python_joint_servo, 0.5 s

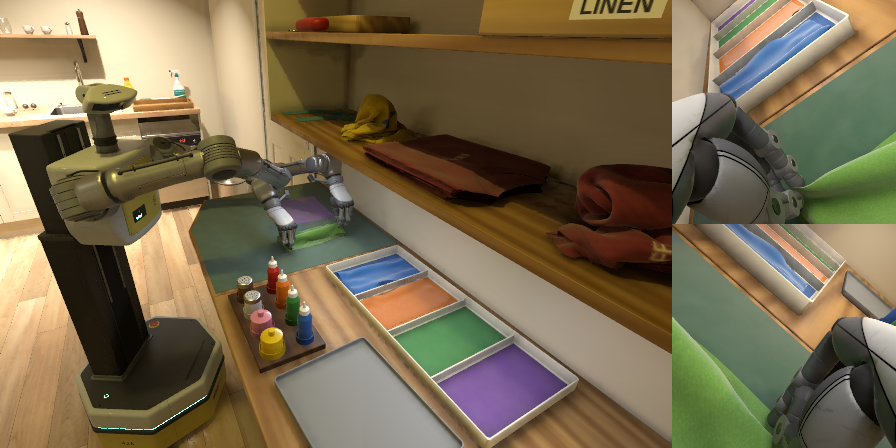R joints 109 14 -108 78 -98 89 -46, 611 27 14, 9 -10 -99, 63 -76 14, 0, tips 22 47 87, 19 51 134, 7 47 80, -11 44 71. L joints 62 34 -34 75 73 -75 -19, 789 147 53, 1 -2 -100, -54 84 -2, 0, tips 18 -45 133, 26 -59 135, 7 -57 134, -11 -46 60. Torso joints 581. Base. Camera 796 -1111 699, -2 89 -46, 100 3 2
right.servo_j([1.905, 0.249, -1.891, 1.367, -1.707, 1.547, -0.796])
right.gripper.move(0.000)
right.move_thumb(0.022, 0.047, 0.087)
right.move_index(0.019, 0.051, 0.134)
right.move_middle(0.007, 0.047, 0.080)
right.move_ring(-0.011, 0.044, 0.071)
left.servo_j([1.086, 0.599, -0.593, 1.305, 1.281, -1.312, -0.334])
left.gripper.move(0.000)
left.move_thumb(0.018, -0.045, 0.133)
left.move_index(0.026, -0.059, 0.135)
left.move_middle(0.007, -0.057, 0.134)
left.move_ring(-0.011, -0.046, 0.060)
torso.move(0.581)
base.move(0.000, 0.000, 0.000)

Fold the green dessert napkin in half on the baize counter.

right.servo_j([1.903, 0.247, -1.892, 1.364, -1.707, 1.546, -0.799])
right.move_thumb(0.023, 0.048, 0.087)
right.move_index(0.017, 0.056, 0.136)
right.move_middle(0.007, 0.047, 0.081)
right.move_ring(-0.011, 0.043, 0.071)
left.servo_j([1.073, 0.599, -0.594, 1.306, 1.277, -1.303, -0.341])
left.move_thumb(0.019, -0.057, 0.128)
left.move_index(0.024, -0.051, 0.132)
left.move_middle(0.006, -0.052, 0.131)
left.move_ring(-0.011, -0.046, 0.061)
